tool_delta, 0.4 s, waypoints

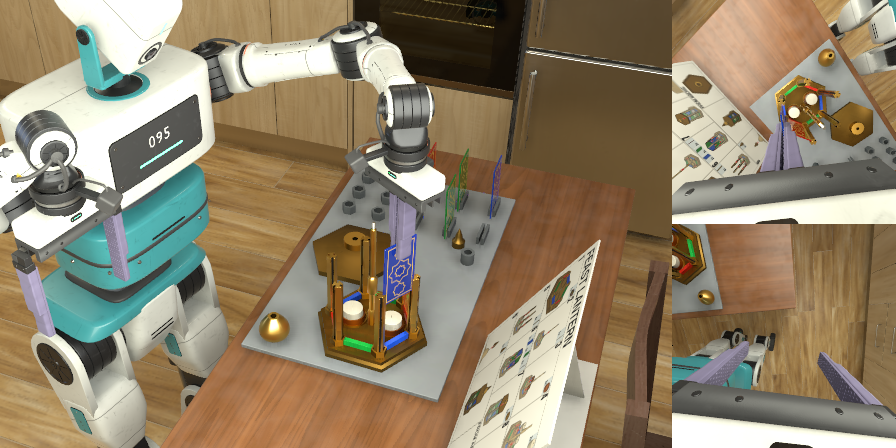R -360 830 917, 0 100 0, -57 0 -82, 128. L 95 879 1083, 0 100 0, -61 0 79, 2. Base. Camera 1997, -1 61 79, 100 1 0

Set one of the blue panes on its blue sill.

R500499500 L500501511500501500501 B500500500
